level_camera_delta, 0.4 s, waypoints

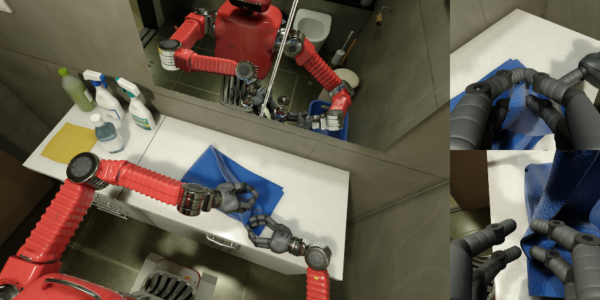R 137 858 169, -80 40 45, 53 12 84, 14, tips 18 -17 145, 18 14 144, -18 12 144, -18 -13 144. L 127 761 246, 80 56 22, 26 0 -96, 0, tips 18 4 147, 18 -6 148, -18 -9 148, -18 7 148. Camera 922, 4 87 49, 100 -5 0

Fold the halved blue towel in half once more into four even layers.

R476508512501500500509t500497502i500506503m500508503r500492503 L500500500500500500500t500475484i500540471m500541472r500462474
